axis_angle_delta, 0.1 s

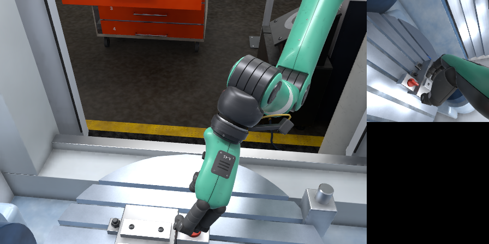R 420 609 1073, 41 -19 -89, 10 98 -16, 55, tips 21 20 153, 30 96 155, 6 96 154. Camera 402 983 1609, 7 -75 -66, -99 -10 0

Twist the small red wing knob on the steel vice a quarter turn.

position: -0.2 0.6 -0.3; rotation: 0.44 0.05 0.90 1.1; gripper: 5.6; thumb: 0.0 0.0 0.0; index: 0.0 0.0 0.0; middle: 0.0 0.0 0.0
